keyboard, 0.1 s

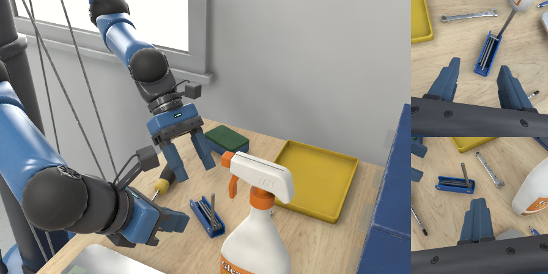R -38 493 502, 62 63 47, 66 -10 -75, 0. L -15 522 676, 43 71 -56, -78 -2 -62, 56. Camera 598, 1 55 83, 100 -1 0

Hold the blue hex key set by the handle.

R> d3 f1 w2 i2 e1 L> a3 f2 s4 e1 l1
